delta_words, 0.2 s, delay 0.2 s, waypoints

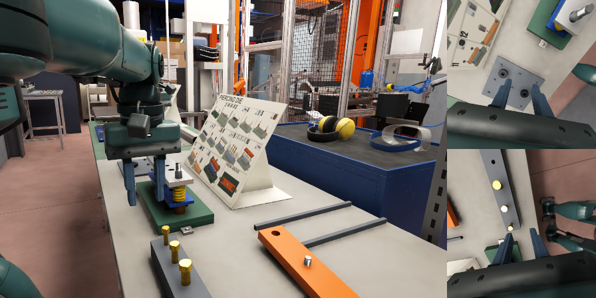R -127 197 443, -1 100 1, -90 0 -44, 34. L -225 180 924, 0 100 0, -75 0 -66, 40. Base. Camera 337, 0 25 97, 100 -1 0

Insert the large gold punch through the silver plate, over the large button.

R right 60 down 10 near 70 tipnear 1 L near 1 tipaway 0 B501500500
